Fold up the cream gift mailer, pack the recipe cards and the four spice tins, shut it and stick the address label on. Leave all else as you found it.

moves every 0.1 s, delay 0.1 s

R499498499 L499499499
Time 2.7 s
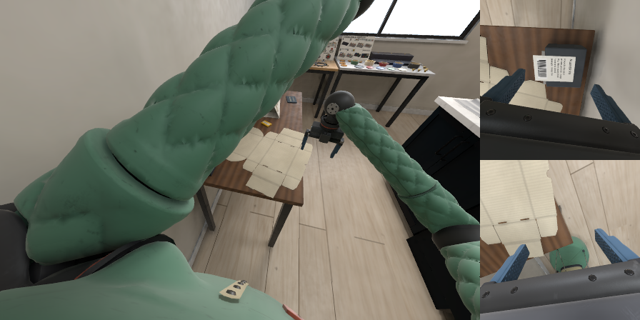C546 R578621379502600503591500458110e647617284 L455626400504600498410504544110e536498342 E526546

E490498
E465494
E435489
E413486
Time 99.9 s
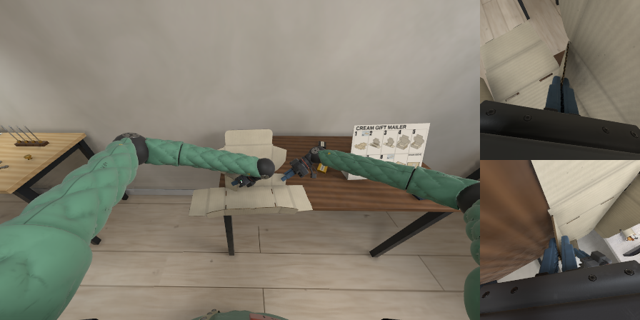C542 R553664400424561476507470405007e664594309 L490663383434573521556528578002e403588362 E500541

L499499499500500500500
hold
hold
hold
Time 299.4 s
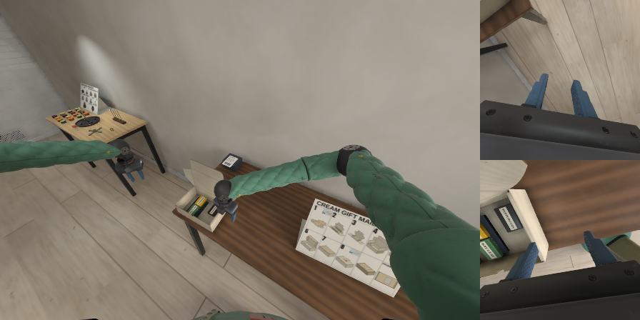C542 R484694357502600504584500446080e607597354 L359673406503600502406504467039e320554298 E500541

R551495486499503500500
R550494499499504500500
R549494512500505500500
R549493521500506499500
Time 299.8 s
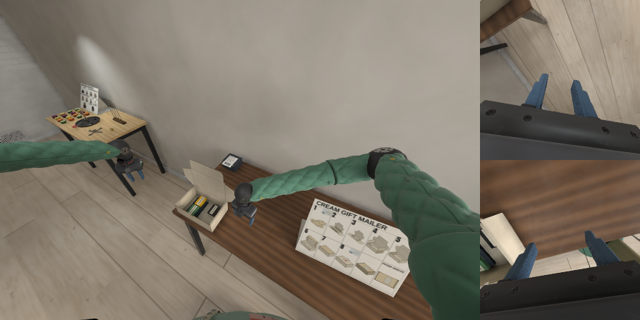C542 R505692357502600504581501441080e627593346 L358673407503600502406504467039e320555299 E500541

R548493524500506499500
R549492526500505500500e531483483
R549492525500505500500e529484483
R547493525500506500500e525487484
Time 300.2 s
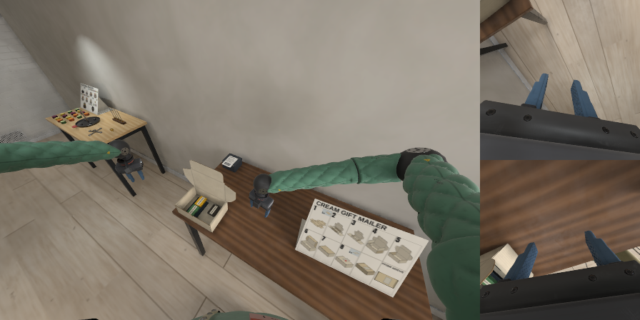C542 R525690368502600503576500435080e642587337 L358673407503600502406504467039e320555299 E500541

R548494525500506500500e524490484
R547493525500505500500e521490485
R543493523500505500500e517492486
R526495513
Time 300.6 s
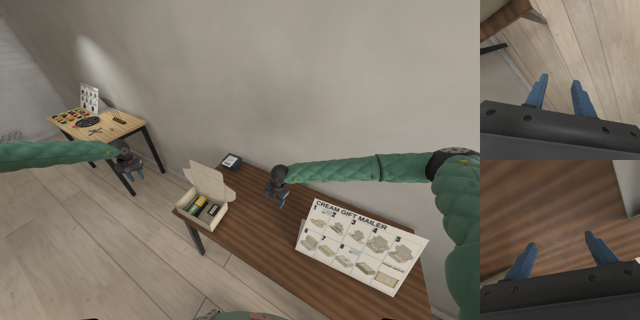C542 R545687380502600503570500428080e653581329 L358673407503600502406504467039e320555299 E500541

R509498503
hold
hold
R501499499
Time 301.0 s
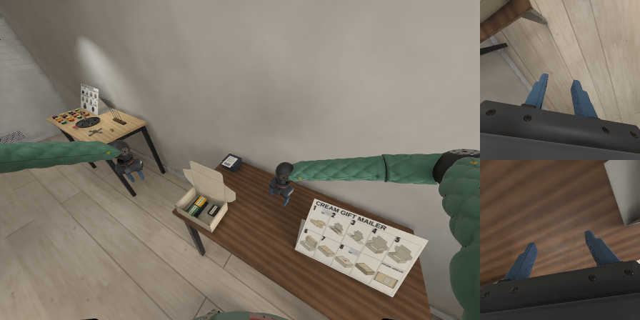C542 R547688381503600503569500428080e654581328 L357673407503600502406504467039e320555299 E500541

hold
R502500499
hold
hold
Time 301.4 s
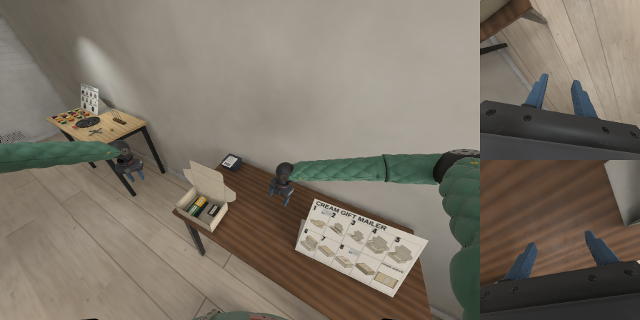C542 R547688381503600503569500428080e654581328 L358673406503600502406504467039e320555299 E500541

hold
R520497510500503500500
R541495520500505500500
R552494522500507500500
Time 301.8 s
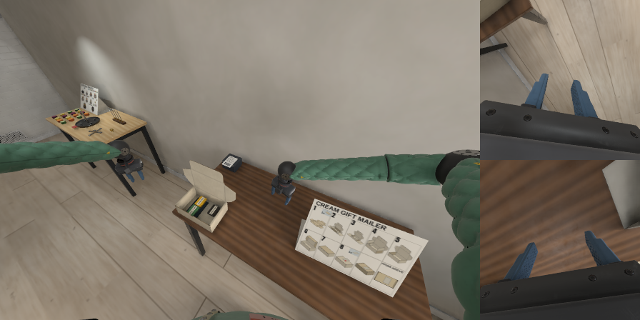C542 R555687386503600502567500426080e658580325 L358674406504600502406504467039e320555299 E500541

R553495519500508500500e515493485
R552496516500508500500e514493486
R552497515500508500500e513495486
R553498514501508500500e512498485
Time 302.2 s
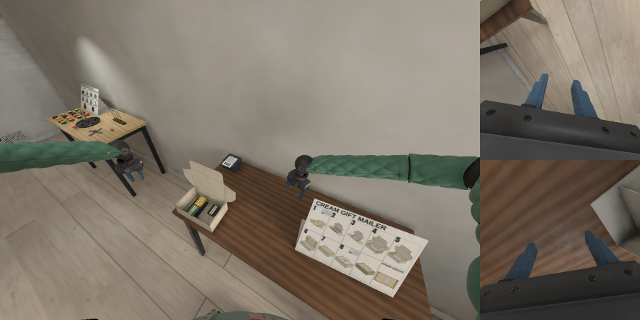C542 R577685394503600502557500418080e666576316 L357673406503600502406504467039e319555299 E500541

R551498513501508500500e510498487
R553500512500509500500
R552500509500509500500
R552501501500508499500
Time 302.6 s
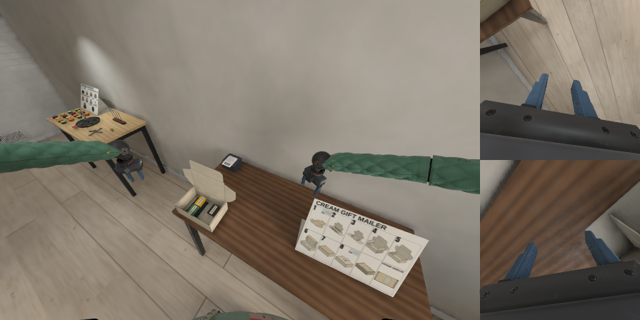C542 R600685400503600502546500411080e672574307 L357673407503600502406504467039e319555299 E500541

R551502491500508500500
R551503482500508500500e514497477
R550504475501508500500e515496474
R548504473501508500500
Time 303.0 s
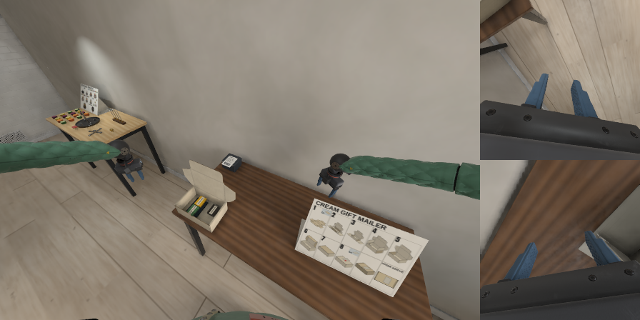C542 R621687394503600501535500407080e680572294 L357673407503600502406504467039e319555299 E500541

R547505473500508500500
R546505474500508500500
R547506474500508499500
R547506475500507499500
